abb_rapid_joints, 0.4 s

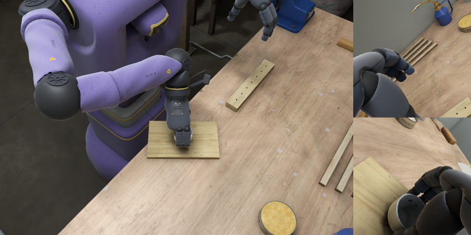R joints 109 34 -108 117 65 -101 133, 501 -203 39, 0 0 -100, 63 -78 0, 44, tips 17 10 106, 26 70 106, 7 70 106. L joints 122 17 -80 96 77 -97 77, 517 30 273, 0 0 -100, -100 0 0, 83, tips 17 11 104, 26 -92 107, 7 -92 107. Torso joints 279. Camera 747 -543 729, -35 44 -82, 78 63 1
T_ROB_R: MoveAbsJ [108.5,34.4,-107.7,116.6,64.7,-101.0,132.7], vmax, fine, tool0;
T_ROB_R: g_MoveTo 44.2;
T_ROB_R: Set_thumb [16.8,9.7,105.7];
T_ROB_R: Set_index [26.3,69.5,106.4];
T_ROB_R: Set_middle [7.2,69.5,106.4];
T_ROB_L: MoveAbsJ [121.6,17.4,-80.3,96.5,77.1,-96.7,77.1], vmax, fine, tool0;
T_ROB_L: g_MoveTo 82.6;
T_ROB_L: Set_thumb [16.8,10.8,104.2];
T_ROB_L: Set_index [26.3,-91.8,106.5];
T_ROB_L: Set_middle [7.2,-91.8,106.5];
Set_torso [279.4];

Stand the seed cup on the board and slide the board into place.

T_ROB_R: MoveAbsJ [108.4,34.3,-107.8,116.6,64.6,-100.9,132.8], vmax, fine, tool0;
T_ROB_R: g_MoveTo 82.6;
T_ROB_R: Set_thumb [18.7,-27.0,95.0];
T_ROB_R: Set_index [26.3,107.1,95.3];
T_ROB_R: Set_middle [7.2,108.0,95.3];
